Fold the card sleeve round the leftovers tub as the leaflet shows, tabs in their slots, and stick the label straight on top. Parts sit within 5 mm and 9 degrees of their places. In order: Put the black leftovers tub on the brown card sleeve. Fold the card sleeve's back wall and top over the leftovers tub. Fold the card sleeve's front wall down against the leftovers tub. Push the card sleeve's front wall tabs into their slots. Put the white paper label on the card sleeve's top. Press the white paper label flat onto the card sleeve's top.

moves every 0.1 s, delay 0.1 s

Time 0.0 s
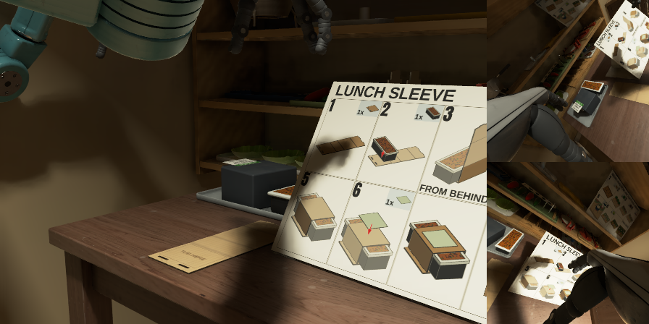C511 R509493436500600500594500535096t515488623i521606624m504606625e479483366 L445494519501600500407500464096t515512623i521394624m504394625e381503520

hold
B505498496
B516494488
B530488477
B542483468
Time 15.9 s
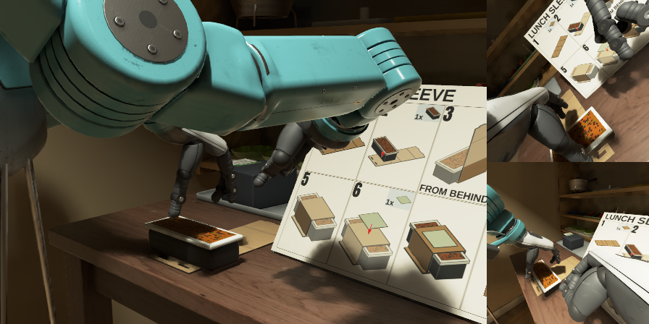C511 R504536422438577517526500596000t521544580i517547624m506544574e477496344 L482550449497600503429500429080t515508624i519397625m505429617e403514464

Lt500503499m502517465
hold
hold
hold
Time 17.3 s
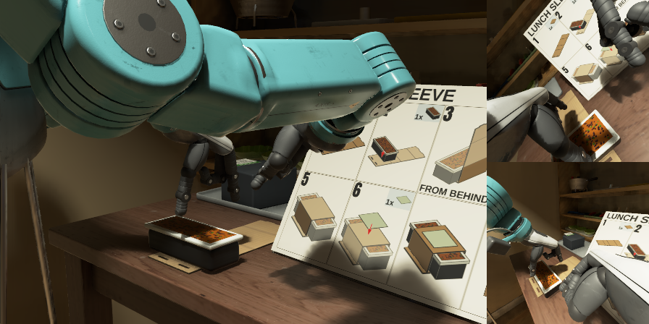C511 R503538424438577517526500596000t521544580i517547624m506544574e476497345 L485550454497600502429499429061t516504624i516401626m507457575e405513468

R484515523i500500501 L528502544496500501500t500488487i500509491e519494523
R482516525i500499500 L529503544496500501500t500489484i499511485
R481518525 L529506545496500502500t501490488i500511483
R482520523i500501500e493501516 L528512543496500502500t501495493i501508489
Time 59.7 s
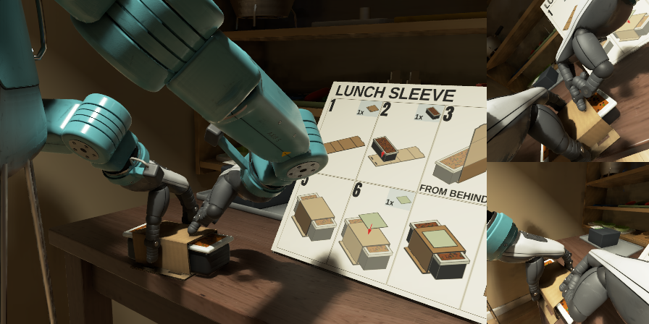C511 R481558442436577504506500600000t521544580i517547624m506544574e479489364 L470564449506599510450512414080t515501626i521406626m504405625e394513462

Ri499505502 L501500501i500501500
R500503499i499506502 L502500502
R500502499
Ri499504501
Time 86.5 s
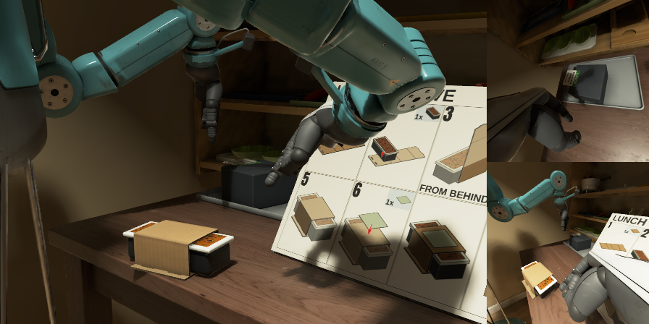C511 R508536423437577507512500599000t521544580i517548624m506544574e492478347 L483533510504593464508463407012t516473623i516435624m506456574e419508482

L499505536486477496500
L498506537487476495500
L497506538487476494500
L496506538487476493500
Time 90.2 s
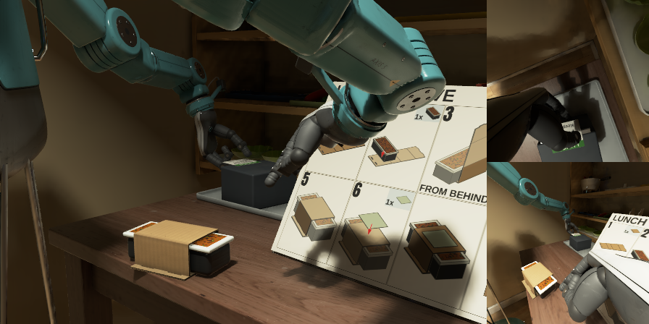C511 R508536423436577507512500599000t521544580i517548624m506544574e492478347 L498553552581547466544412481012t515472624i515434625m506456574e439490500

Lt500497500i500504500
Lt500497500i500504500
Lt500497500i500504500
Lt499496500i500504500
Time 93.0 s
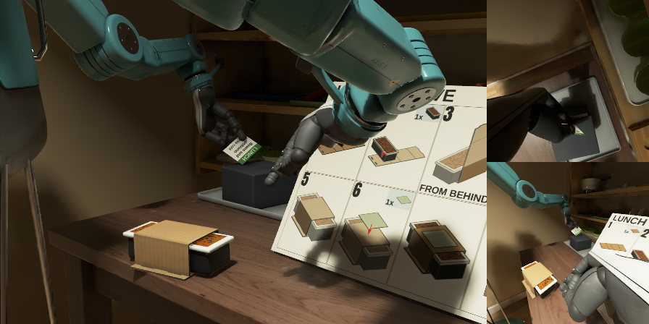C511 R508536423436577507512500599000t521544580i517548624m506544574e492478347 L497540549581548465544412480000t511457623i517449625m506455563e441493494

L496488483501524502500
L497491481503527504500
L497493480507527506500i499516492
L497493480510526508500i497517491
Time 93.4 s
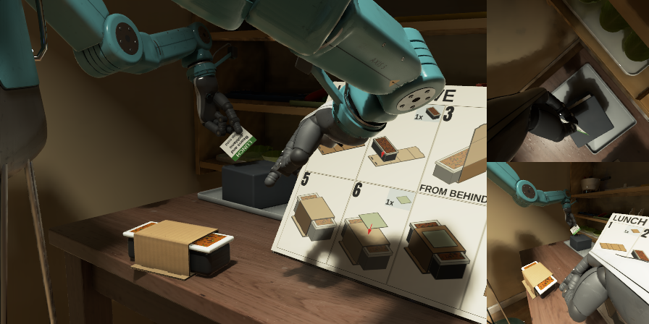C511 R508536423436577507512500599000t521544580i517548624m506544574e492478347 L495535540561553441538415462000t515456623i523450625m506455563e440492495

L498493480513524509500
L498493481515523509500t510488495i502515493
L499494481518522509500
L499494481519520508500
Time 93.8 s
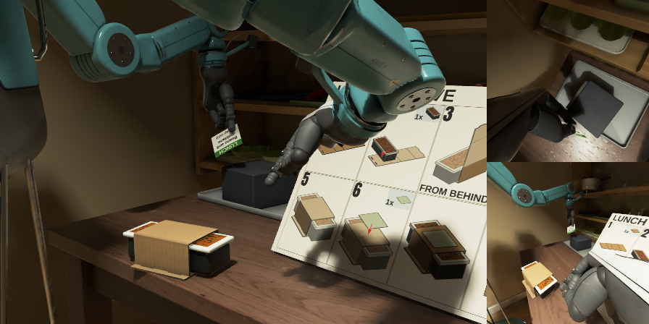C511 R508536423436577507512500599000t521544580i517548624m506544574e492478347 L492533532530573439529432433000t511457623i517450624m506455563e440495491

L498494481520519506500t512486495i503513495
L498494481520520505500
L498495480519521504500
L497495479517523502500t508487495i499517491
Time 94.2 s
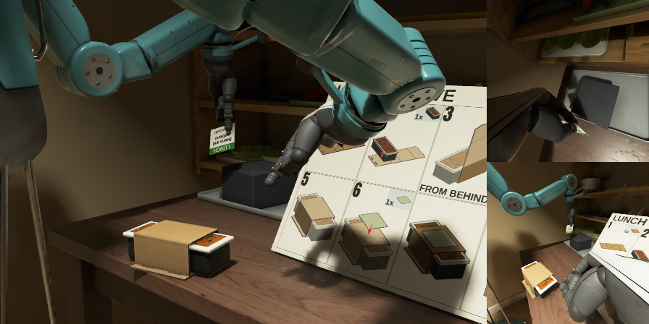C511 R508536423436577507512500599000t521544580i517548624m506544574e492478347 L491531524507591459510458410000t515457623i523450625m506455563e434502485

L496496477515524500500e472512496
L495497477513525499500
L495498476511527498500t512487495i502514494
L495498475509528497500
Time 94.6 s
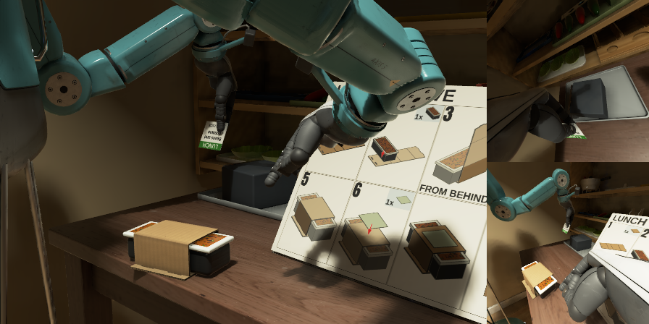C511 R508536423436577507512500599000t521544580i517548624m506544574e492478347 L488530515496598481475480405000t512458623i517450625m506455563e422507483

L495499475506528497500
L495500475504528498500i498517492
L495500475502529499500t507487495i497518491
L495500475500529500500
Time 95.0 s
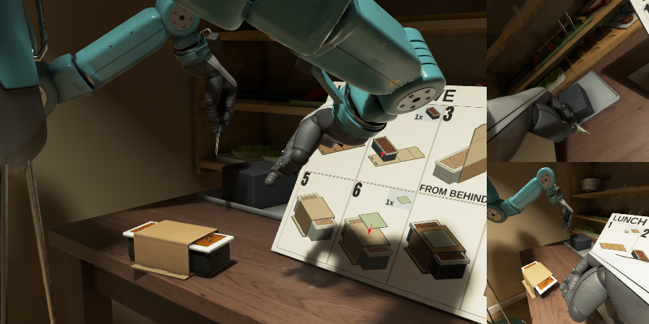C511 R508536423436577507512500599000t521544580i517548624m506544574e492478347 L485530505494600493436490423000t515457623i521450625m506455563e409509483

L496500475498529502500i501515493
L496500476497528505500t511485494i502514494
L496500477496528507500
L497501477496527509500
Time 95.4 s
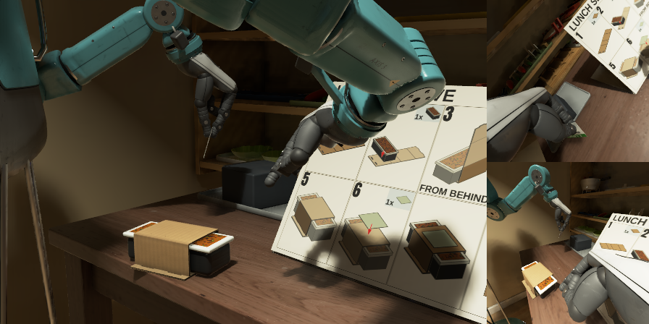C511 R508536423436577507512500599000t521544580i517548624m506544574e492478347 L483529495486599495411485458000t513458624i517450625m506455563e403508487

L498501477497526511500
L498501478497526513500
L498501478498525515500
L497502478500524516500e528490512
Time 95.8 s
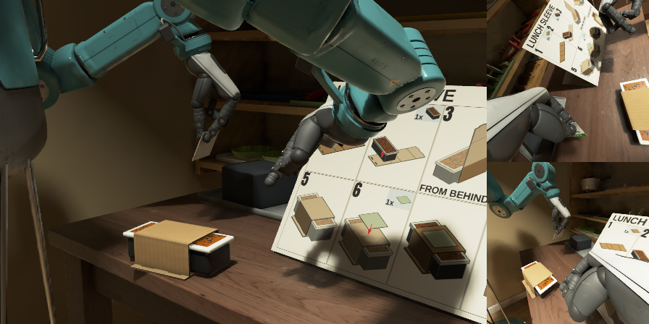C511 R508536423436577507512500599000t521544580i517548624m506544574e492478347 L481530485468595500405468496000t513458624i517449625m506455563e408505493

L497504479502523517500e529484518
L496505481503523518500e532479520
L494506481505523518500e533479516
L493507479506522517500e533481509
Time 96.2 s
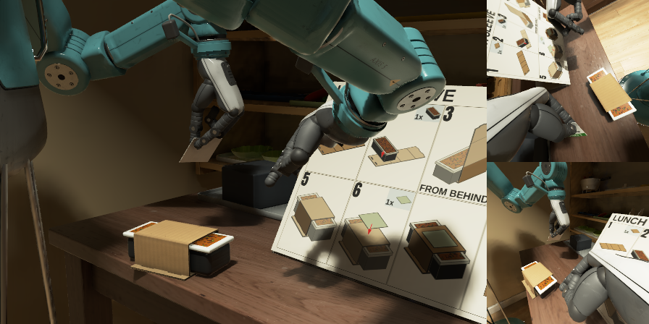C511 R508536423437577507512500599000t521544580i517548624m506544574e492478347 L479531477447583520421444526000t513458624i517449625m506455563e421499499

L492508478506523515500e532482504
L491508478506525512500e530483501
L490508477506526509500e527484499
L488508476505527507500e525485497
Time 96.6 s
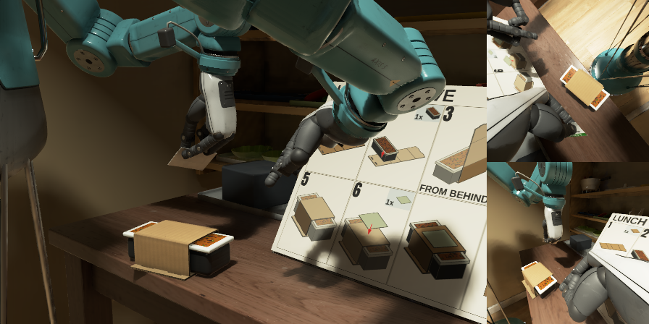C511 R508536423436577507512500599000t521544580i517548624m506544574e492478347 L475534469444567548448426543000t513458624i517449625m506455563e435491501

L487507476503528504500e522485498
L487507476500529501500e520485498
L486507476499529500500e517488497
L485507477498529500500e512496493
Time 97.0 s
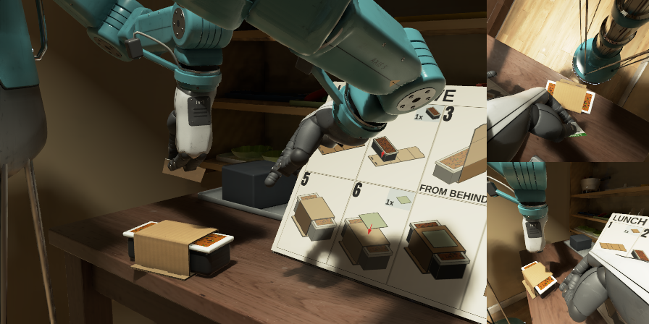C511 R508536423436577507512500599000t521544580i517548624m506544574e492478347 L471537459468563571474422557000t513458624i517449625m506455563e445484500

L486507477498528500500e507502490
L487507478498527500500
L491505486499518500500
L496502495499507500500
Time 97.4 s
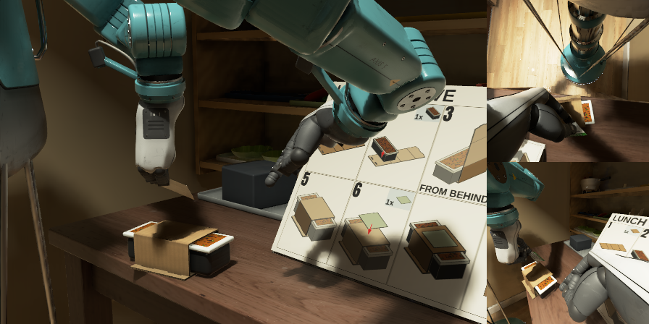C511 R508536423436577507512500599000t521544580i517548624m506544574e492478347 L466540450499564577499423564000t514458624i517449625m506455563e449484496

hold
hold
R493504506 L500506499499502494500
R485509513 L500511498498504487500
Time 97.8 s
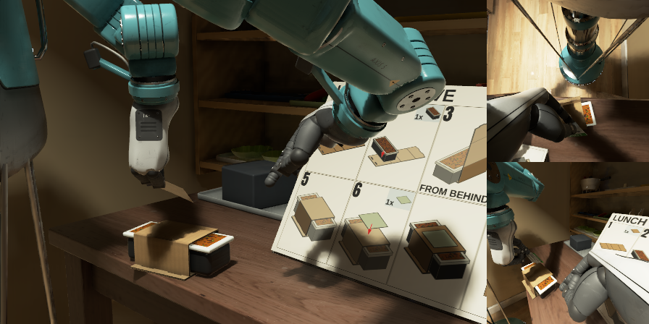C511 R508536423437577508512500599000t521544580i517548624m506544574e492478347 L466540449502565576500424565000t514458624i517449625m506455563e450484495

R477514520 L499513499497506483500
R473517524e493509512 L499513499497506483500
R471518526e492509514 L499515499497505485500
R472517524500501500500e490510514 L500516499498504487500
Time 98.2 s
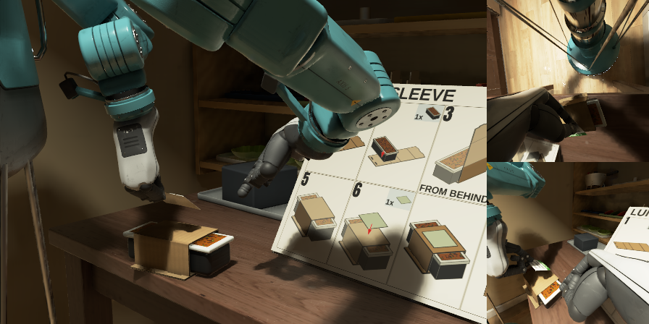C511 R497543432436577507511500599000t521544580i517548624m506544574e489481351 L467546448523565572488428568000t514458624i517449625m506455563e445486498

R477515520 L500514499499503492500
R483510515 L499511499
R491506508 L500507500
hold
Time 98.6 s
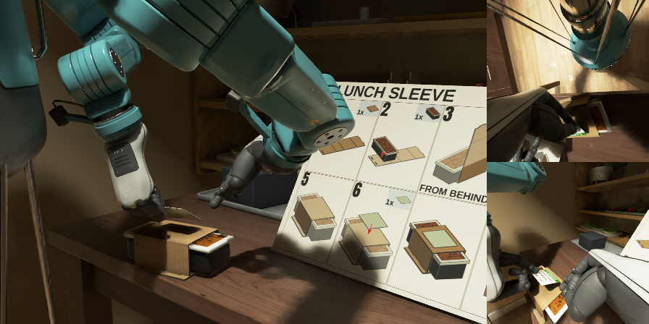C511 R488548440436577508512500599000t521544580i517548624m506544574e485485356 L467551448532563571483431570000t514458624i517449625m506455563e442488499

R500500501
hold
hold
R498502502 L501502502501499502500
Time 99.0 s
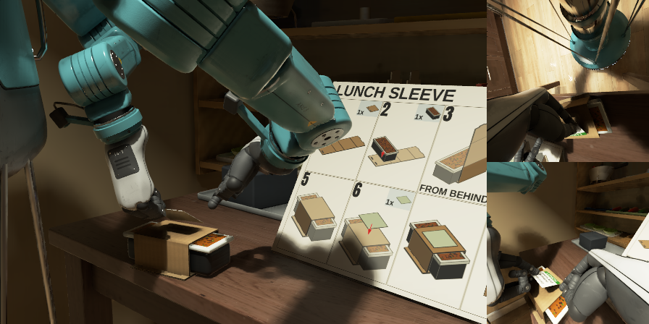C511 R488549441436577508512500599000t521544580i517548624m506544574e485485357 L467552448532563570483431570000t514458624i517449625m506455563e441488499

R495504504 L501503503503499504500
R494505506 L501504502
R494505506 L501505501501500501500
R494504506 L500505499
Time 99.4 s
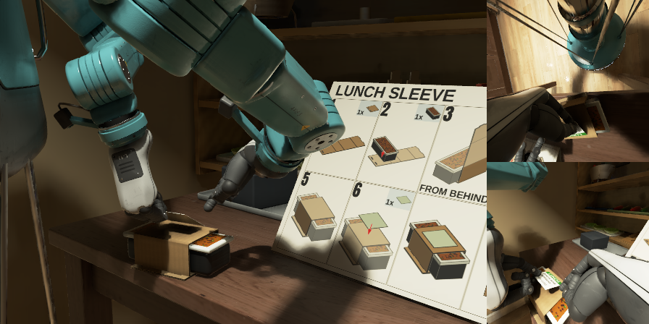C511 R486550443436577508512500599000t521544580i517548624m506544574e484486359 L467553449529562573485428568000t514458624i517449625m506455563e442489498

R495504504 L499504498
R498503502 L499503499
hold
hold
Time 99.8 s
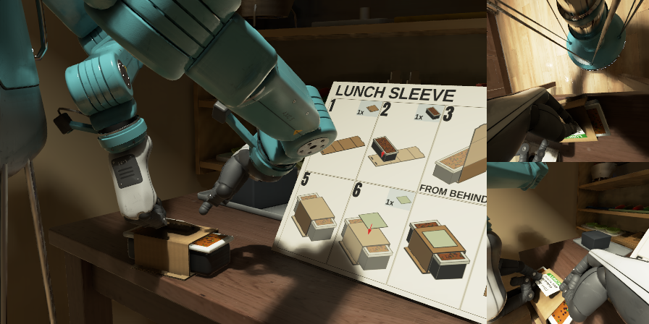C511 R485552444436577508512500599000t521544580i517548624m506544574e482486361 L467555448529562573485428568000t514458624i517449625m506455563e442489497

hold
R494502504
R489505508
R487508509
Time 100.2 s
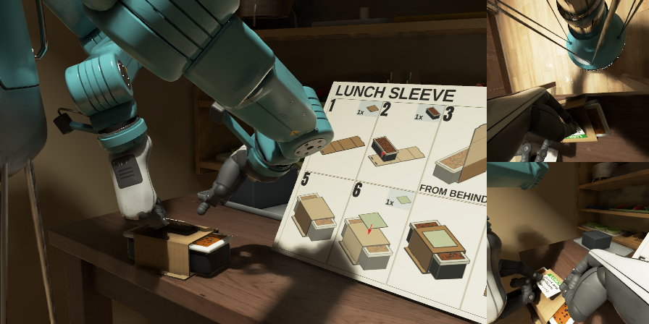C511 R483552445436577508512500599000t521544580i517548624m506544574e482487361 L467555448529562573485428568000t514458624i517449625m506455563e442489497

R490509506
R495508503
R499507501
R500506501 L500500499
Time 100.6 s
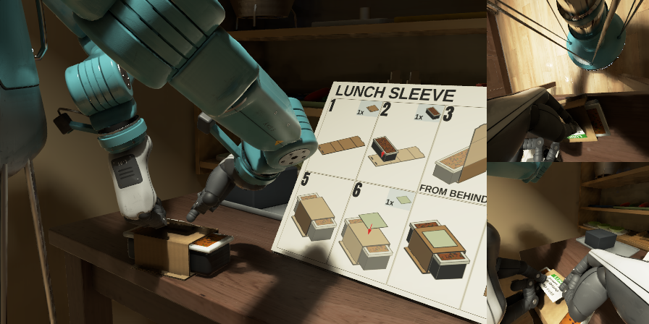C511 R480556448436577508512500599000t521544580i517548624m506544574e479488364 L467555448529562573485428568000t514458624i517449625m506455563e442489497

R500505501 L501500498
R500504500 L501500497
R500504499
R500504500 L501500498
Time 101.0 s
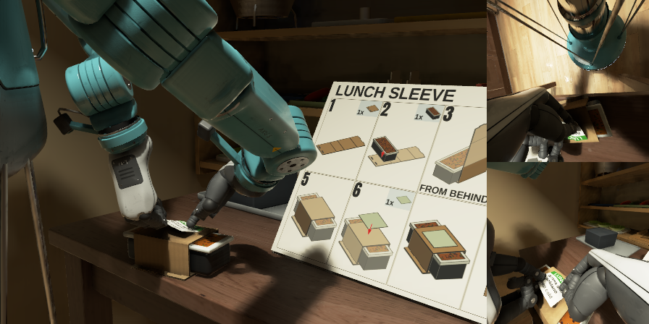C511 R480558448436577508512500599000t521544580i517548624m506544574e478489367 L467555448529562573485428568000t514458624i517449625m506455563e442490497

R500505500i500499500 L501500498
R500506499
R500507498
R500507498i499503501 L500500500
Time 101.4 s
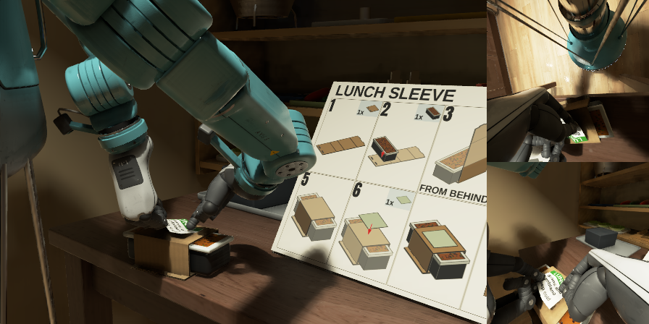C511 R480559448436576508512499599000t521544580i518544623m506544574e477489369 L467555447529562573485428568000t514458624i517449625m506455563e443490496

hold
hold
Ri499505502
Ri499506502 Lt508489496i502511495
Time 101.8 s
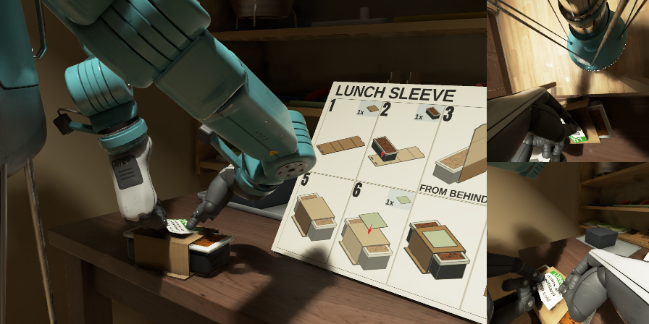C511 R480559449436576508512499599000t521544580i518543623m506544574e476488370 L467555447529562573485428568000t514458624i517449625m506455563e443490496

Ri498507502 L500499500t503496499i501504499
Ri498508503 Lt500501500i500499500
Ri498506502 Lt500502500i499499500
Ri498507502 Lt500502500i499498500
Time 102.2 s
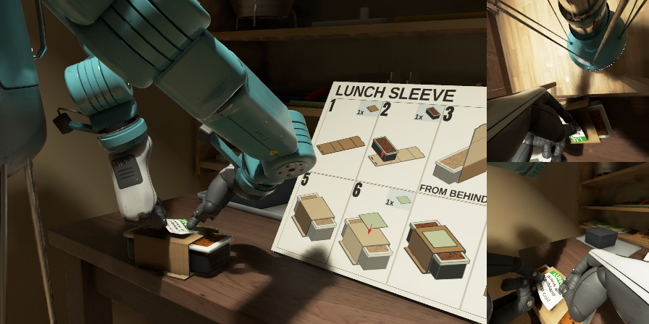C511 R480559449436576508512499599000t521544580i518544623m506544574e476488370 L467555447529562573485428568000t513459624i517448626m506455563e443490496

Ri498510503 Lt501503500i500498500
Ri498508503 Lt501506500i499493499m500500502
Ri498511503 Lt501508500i498490499
R500507497i498510503 Li498489499m500501507
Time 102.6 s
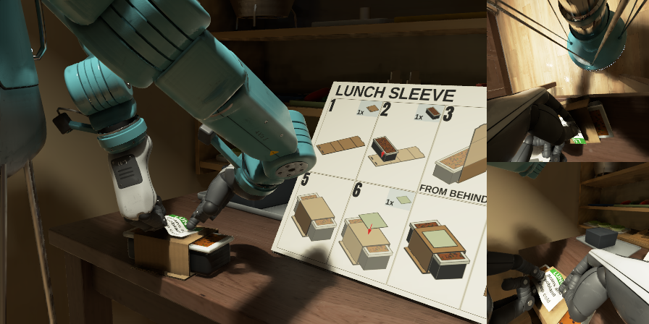C511 R480559448436576508512499599000t521544580i518544623m506544574e476488369 L467554447529562573485428568000t514463624i517444625m506455564e443490496

Ri498511503 Li498491500m500501504
Ri497512504 Li499494500m500501507
Lt501501501m500500505
Ri497513504 L500499499i499498501m500500505
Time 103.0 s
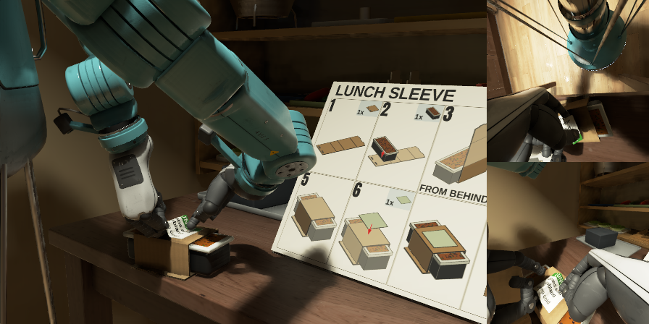C511 R480559448436576508512499599000t521544580i518545623m506544574e476488369 L467555447529562573485428568007t515468624i515435624m506457570e443490496

Ri497512503
Li499501501
Ri497513503
Ri498512503 Li500503500
